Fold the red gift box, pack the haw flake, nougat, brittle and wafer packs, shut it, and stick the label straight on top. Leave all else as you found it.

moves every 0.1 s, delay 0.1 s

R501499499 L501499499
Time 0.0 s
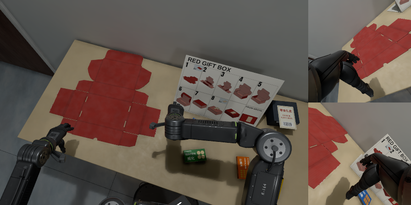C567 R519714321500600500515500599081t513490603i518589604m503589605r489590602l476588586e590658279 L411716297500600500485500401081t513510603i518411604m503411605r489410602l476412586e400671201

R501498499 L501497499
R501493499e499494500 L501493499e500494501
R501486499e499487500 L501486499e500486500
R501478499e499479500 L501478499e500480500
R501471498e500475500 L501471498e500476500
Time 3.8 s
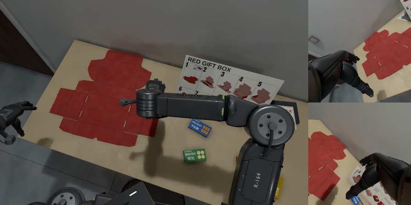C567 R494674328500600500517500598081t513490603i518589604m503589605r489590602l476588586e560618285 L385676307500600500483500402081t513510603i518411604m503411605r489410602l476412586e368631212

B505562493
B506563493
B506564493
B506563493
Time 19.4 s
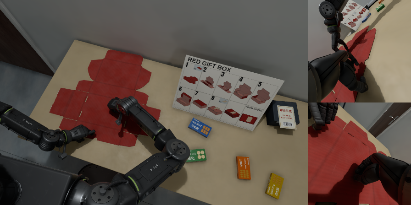C567 R453753343500600500416500555004t513531604i517548605m504548605r490548602l476550592e520693277 L421754309512599507416514448022t513485590i514437591m505463562r492466555l482467550e332685324

Ri501501500
L500501500
hold
hold
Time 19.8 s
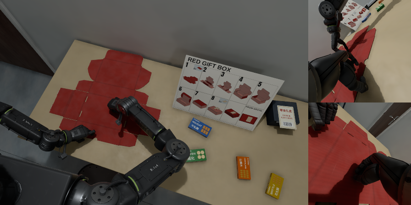C567 R453753343500600500416500555004t513531604i518548605m504548605r490548602l476550592e520693277 L421754309512599507416514448022t513485590i514437591m505463562r492466555l482467550e332685324

R500503499i499500500m499500500
Rt501502500i499499500m500499500
R500502499t501507498i499497499m500498499
Rt501509497i500496499
Rt501507498i500497499
Rt499496502i500502501m500502501
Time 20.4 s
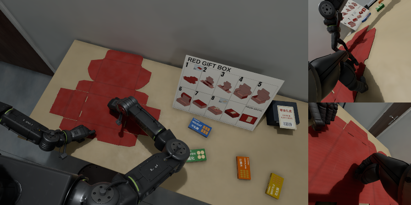C567 R453753343500600500416500555000t513536603i518545604m503546604r490548602l476550592e520693277 L421754309512599507416514448022t513485590i514437591m505463562r492466555l482467550e332685324

hold
Ri500504502
Rt500494501
Rt500494501
Rt500494501i501504501
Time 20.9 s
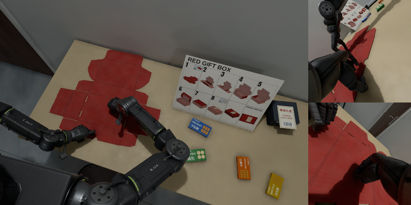C567 R452753343500600500416500555001t513533604i517546605m503547605r490548602l476550592e520693277 L421754309512599507416514448022t513485590i514437591m505463562r492466555l482467550e332685324

Rt500495501
hold
R500503498t499495501 L500501500
Ri500504501 L500502500
R500502498t499495501
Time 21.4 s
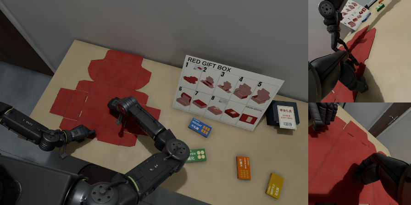C567 R452753343500600500416500555003t513532604i518547605m503547605r490548602l476550592e520693277 L421755309512599507416514448022t513485590i514437591m505463562r492466555l482467550e332686324

L500502499
Ri500504501 L500502499
R501503499i500504501 L500502499
L500502500
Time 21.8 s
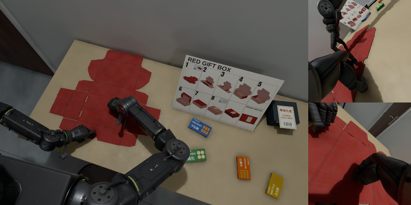C567 R452753343500600500416500555004t512531604i518547605m503547605r490548602l476550592e520693277 L421756309512599507416514448022t513485590i514437591m505463562r492466555l482467550e332686324

R501502499 L500502500
L501502500
Rt500495502
hold
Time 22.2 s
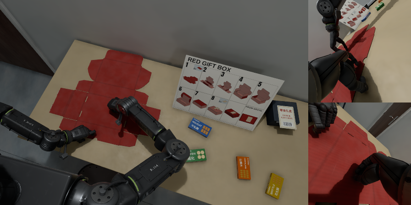C567 R452753343500600500416500555004t513531604i518548605m503548605r490548602l476550592e520693277 L421756309512599507416514448022t513485590i514437591m505463562r492466555l482467550e332686323

R500503499
hold
R500503499
R501502498i500501501
Ri500500501
hold
Ri500499500
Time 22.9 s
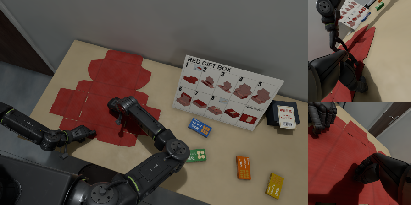C567 R452752343500600500416500555007t513529605i518550606m503548605r490548602l476550592e520693277 L421756309512599507416514448022t513485590i514437591m505463562r492466555l482467550e333686323

Rt500498500i500499499 L500500499
L500501499
Rt500499500
Rt500499500 L500501500
R500502499t500499500i500499500
L500500500
Rt500499500
hold
Rt500500499
Rt500501500
Ri500500499
hold
R500502499t500501500 L500500500
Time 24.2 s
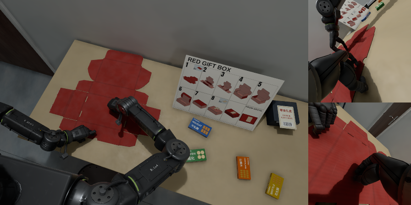C567 R453753342500600500416500555005t512530605i518547605m503548605r490548602l476550592e520693277 L421756309512599507416514448022t513485590i514437591m505463562r492466555l482467550e333687323

R500503499t500501500 L501500501t501500501
Ri500500501
R500502499 L501500502
Rt500501500 L501500502
L501500502
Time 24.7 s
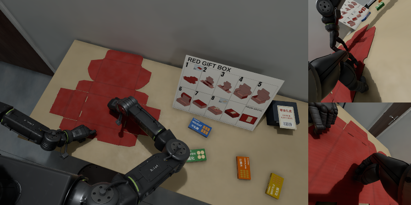C567 R453752342500600500416500555004t512530605i517548606m503548605r490548602l476550592e520693277 L421756310512599507416514448023t514485591i514437591m505463562r492466555l482467550e333686324

L501501502
L501501502t499499500
Rt500502500 L501501502
L501500502
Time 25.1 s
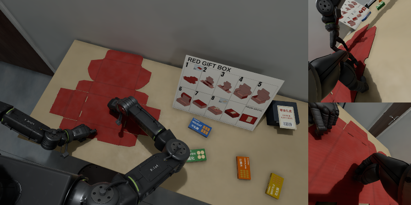C567 R453752342500600500416500555004t512531605i518547606m503548605r490548602l476550592e520693277 L421756311512599507416514448022t514485591i514437591m505463562r492466555l482467550e333686324

L501500502
Ri500500499 L501500502
Rt501501499 L501500502
L502500502
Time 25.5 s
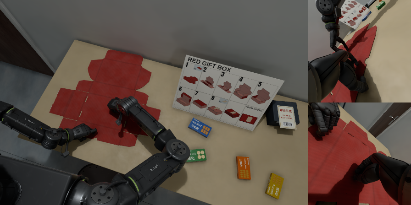C567 R453752342500600500416500555004t512531605i518547605m503548605r490548602l476550592e520693277 L422756311512599507416514448023t514485591i514437591m505463562r492466555l482467550e333686324

L502500503t499499500
Ri500500501 L502500503
L500500499
hold
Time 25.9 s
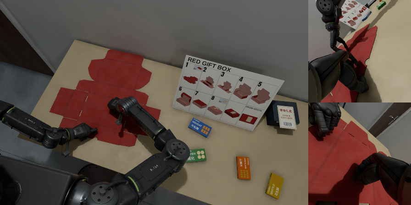C567 R453753342500600500416500555003t513532604i517547605m503547605r490548602l476550592e520693277 L422756312512599507416514448023t514486591i514437591m505463562r492466555l482467550e333686324

Lt498498499
hold
Ri500502500
Rt500499500 Lt499498500
hold
R500502499 L500499500
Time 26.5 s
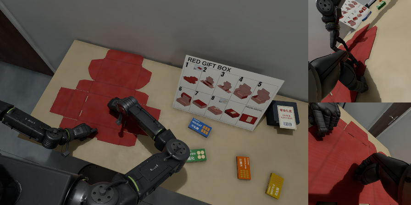C567 R453753343500600500416500555003t513532604i517547605m503548605r490548602l476550592e520693277 L422756312512599507416514448022t513484591i514437591m505463562r492466555l482467550e333686324

R500503499t499499501 L500498500
Ri501502501 L500497500
L500496500
L500494501t500499499
R500503499t499498501 L500493501
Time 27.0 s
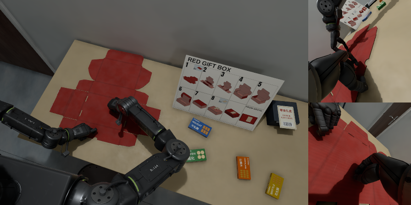C567 R453753343500600500416500555003t513532604i518548605m503548605r490548602l476550592e520693277 L422755312512599507416514448021t513484591i514437591m505463562r492466555l482467550e333685324

R500502499 L500493501
L500493500t500501500
Rt499497501 L500493500
Ri499501500 L500492501
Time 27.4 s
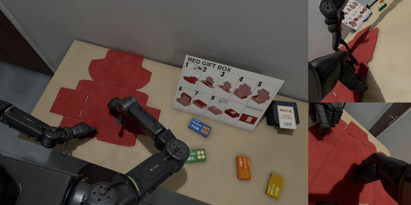C567 R452752343500600500416500555003t513532605i518548606m503548605r490548602l476550592e520693277 L422753312512599507416514448021t513484590i514437591m505463562r492466555l482467550e333684325

Rt499497500
hold
Ri500499500
Rt499497501
hold
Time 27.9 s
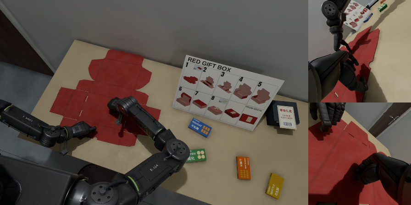C567 R452752343500600500416500555004t513531605i517548606m503548605r490548602l476550592e520693277 L422751313512599507416514448022t513484590i514437591m505463562r492466555l482467550e332683325

hold
Li503506503
Li503506502
Li503510496
Rt498496500 Li502511495
Li502510495
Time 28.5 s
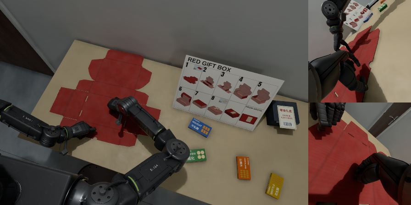C567 R452752343500600500416500555004t513531605i518548606m503548605r490548602l476550592e520693277 L422751313512599507416514448017t513484590i517445591m505463562r492466555l482467550e332683325

Li501509494
Li500509493
Li499508493
Rt500498501 Li499507492
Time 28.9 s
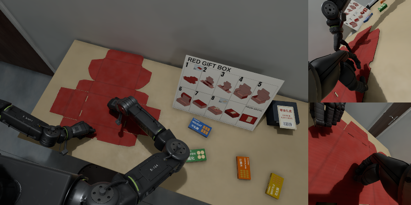C567 R452753343500600500416500555005t512530604i518548605m503548605r490548602l476550592e520693277 L422751313512599507416514448011t513484590i519457583m505463562r492466555l482467550e332683325

Rt500499501 Li499506492
R501503498 Li499506492
Li499506494
Rt500499500i501499499 Li499505495
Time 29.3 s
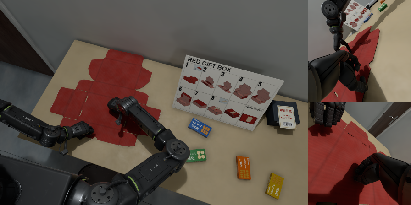C567 R452752343500600500416500555005t512531605i518548606m503548605r490548602l476550592e520693277 L422751313512599507416514448008t513484590i517465573m505463562r492466555l482467550e332683325

R500502499 Li500505495
R500503499 Li500505495
R500503499i500501501
R500504499t501499501i499501501
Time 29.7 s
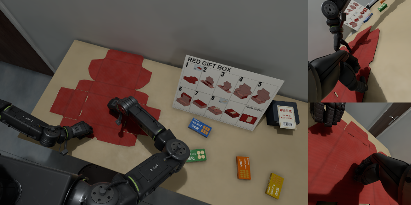C567 R452753342500600500416500555004t512531604i518547605m503548605r490548602l476550592e520693277 L422751313512599507416514448005t513484590i517472567m505463562r492466555l482467550e332683325

hold
hold
R500505499
hold
hold
R500504499t501499500
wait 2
Rt502499500
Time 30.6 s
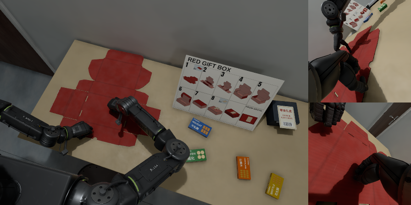C567 R452753343500600500416500555004t512530604i517547605m503548605r490548602l476550592e520693277 L422751313512599507416514448004t513484590i517473566m505463562r492466555l482467550e332683325

Ri500501500
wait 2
L501501498500499501500
L502502497499498503500
L504504496497496505500
Rt502500500 L505506495496494506500
R500505498 L505507495495492507500
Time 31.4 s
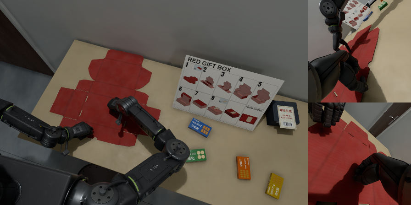C567 R452753343500600500416500555004t512530604i517547605m503548605r490548602l476550592e520693277 L423752312508600505417510445004t513484590i517473566m505463562r492466555l482467550e336685326

L505507494495492507500
Rt502501501 L504506496496491506500
Ri501502500 L504506498497491505500e516506503
L503506499497491504500
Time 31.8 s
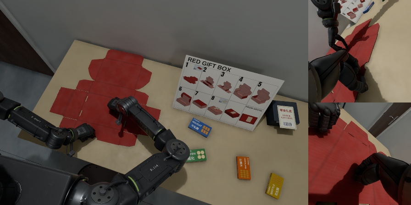C567 R453753343500600500416500555004t512531604i517548605m503548605r490548602l476550592e520693277 L424755310500600500423500437004t513484590i517473566m505463562r492466555l482467550e341687327

R500505499i500501500 L502505500498491503500
R500504499i500499500 L501504500498493502500
L500503501499495501500
Rt502499500i500499500 L500501500499497501500
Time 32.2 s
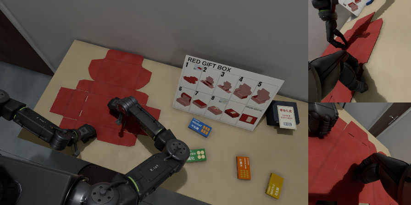C567 R453752343500600500416500555004t513532605i518548605m503548605r490548602l476550592e520693277 L425757310497600497429496430004t513484590i517473566m505463562r492466555l482467550e344689327

hold
hold
Rt502499500
hold
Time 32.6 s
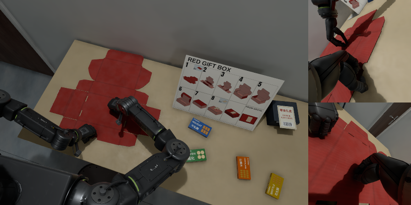C567 R453753343500600500416500555004t513531604i518548605m503548605r490548602l476550592e520693277 L425757310496600497431495428004t513484590i517473566m505463562r492466555l482467550e345689327

hold
R499505498
L500501500
hold
Ri499500500 L500502500
hold
L499501499
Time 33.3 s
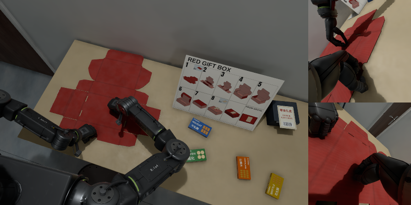C567 R453753343500600500416500555004t513531604i517547605m503548605r490548602l476550592e520693277 L425757310496600497430495428004t513484590i517473566m505463562r492466555l482467550e345690327

Rt502499501
Ri500500501 L499501499
hold
hold
R500504499i501501500 L500502500
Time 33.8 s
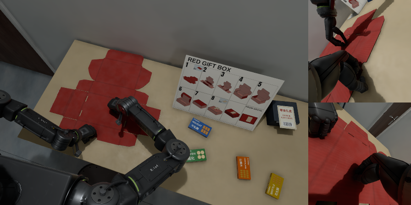C567 R453752343500600500416500555003t513531605i517547606m503548605r490548602l476550592e520693277 L425758310496600497430495428004t513484590i517473566m505463562r492466555l482467550e345690327

hold
L500500500
hold
Ri500501500
hold
Rt501498500
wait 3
R500505498 L500500501
hold
L501501502
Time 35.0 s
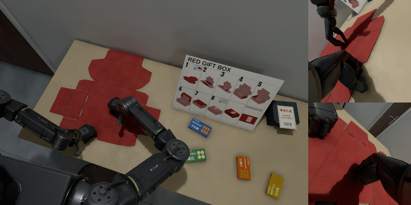C567 R453753343500600500416500555004t513531604i518548605m503548605r490548602l476550592e520693277 L425758310496600497431495428004t513484590i517473566m505463562r492466555l482467550e345690327

hold
L501501502
hold
L501501502
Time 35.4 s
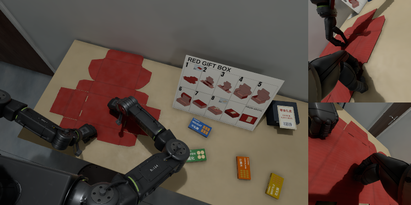C567 R453753343500600500416500555004t513531604i518548605m503548605r490548602l476550592e520693277 L425758311496600497431495428004t513484590i517473566m505463562r492466555l482467550e345690327

L501500502
L501501502
L501501502
Rt500499501 L501501502
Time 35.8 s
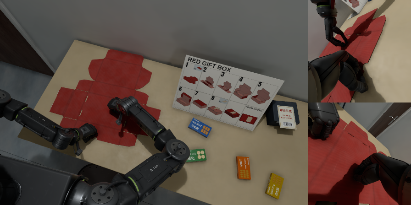C567 R453753343500600500416500555004t513531604i518548605m503548605r490548602l476550592e520693277 L425758311496600496431495428004t513484590i517473566m505463562r492466555l482467550e345690327

hold
hold
Ri499500500 L500500501t500500501
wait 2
Rt501498501
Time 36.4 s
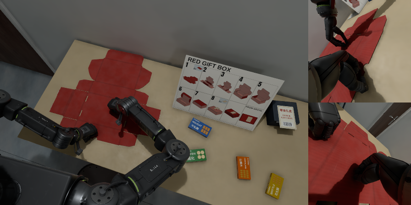C567 R453752342500600500416500555003t512532605i517548605m503548605r490548602l476550592e520693277 L425758312496600497431495428005t514485590i517473566m505463562r492466555l482467550e345689327

R500504499
Ri501500501
Ri501500500
L500501501
hold
L500501502
Rt501497500
L500501502
hold
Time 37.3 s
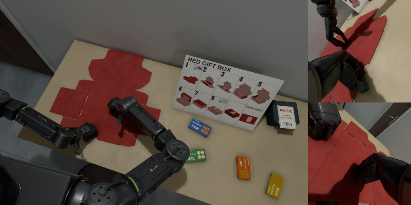C567 R453753343500600500416500555004t512531604i518547605m503548605r490548602l476550592e520693277 L425757312496600496431495428005t514485590i517473566m505463562r492466555l482467550e345689327

R499505499
L500500501
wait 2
L500500501
L500499501
L500498501
L500497501
Ri500501501 L500496501
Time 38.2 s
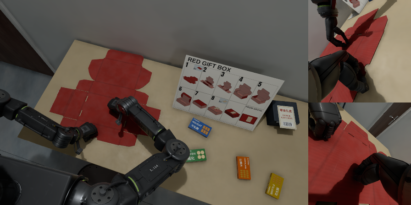C567 R453753343500600500416500555004t512531604i518547605m503547605r490548602l476550592e520693277 L426757312496600497431495428006t515486591i517473566m505463562r492466555l482467550e345689327

L500495501
L500493502
Rt502499501 L500492502
Ri500503500 L501491502
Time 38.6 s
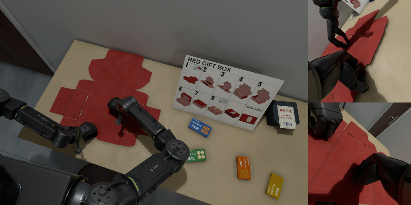C567 R452753343500600500416500555004t512530604i518546605m503548605r490548602l476550592e520693277 L425755313496600497431495428006t515486591i517473566m505463562r492466555l482467550e344688328

L501490502
L501490503
Ri500501500 L501490503
Ri500499500
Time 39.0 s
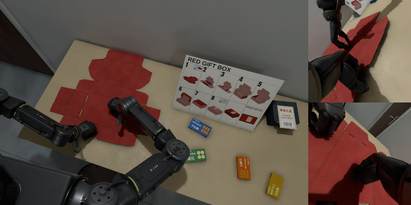C567 R452753343500600500416500555004t512531605i518549605m503548605r490548602l476550592e520693277 L426753313496600497430495428006t514487592i517473566m505463562r492466555l482467550e344687328

R500504498
hold
R500505498
hold
hold
Ri500499500
R500506498
R500507498
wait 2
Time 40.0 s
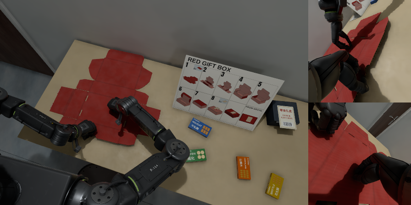C567 R452753343500600500416500555004t512531605i518548605m503548605r490548602l476550592e520693277 L426752314496600497430495428006t514487592i517473566m505463562r492466555l482467550e344686328

R501507498500500500500
hold
R500508498
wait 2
L501496501
L501493503
R501507498 L501491504
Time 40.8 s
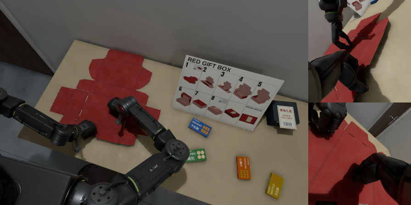C567 R452753343500600500416500555004t512531605i518547605m503548605r490548602l476550592e520693277 L426751314497600497430495428006t514487592i517473566m505463562r492466555l482467550e344686328

L502489506
L503488507
L503487509
L503488509e501488506
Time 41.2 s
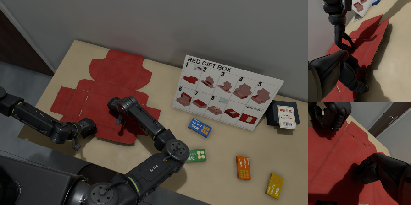C567 R452753343500600500416500555004t512531605i518548605m503548605r490548602l476550592e520693277 L426748316497600497430495428007t515488592i517473566m505463562r492466555l482467550e344684329

L503488510
L503489510
Rt503497500 L503490510
R500508498 L503492509
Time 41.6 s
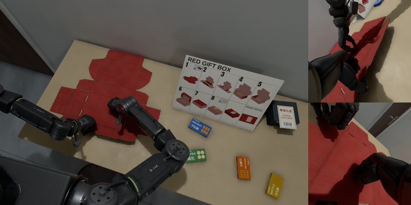C567 R452753343500600500416500555004t512531604i518548605m503548605r490548602l476550592e520693277 L427744318497600497431495428007t515488592i517473566m505463562r492466555l482467550e344681331

L502493509
hold
hold
Rt503499501 L501499502
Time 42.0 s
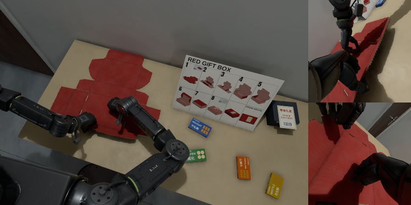C567 R452753343499600500416499555004t512530604i518547605m503547605r490548602l476550592e519693277 L427743320496600497431495428007t515488592i517473566m505463562r492466555l482467550e344679332

hold
hold
Rt503499501 L502497505
Rt503499501i500501500 L503495508
L504493513
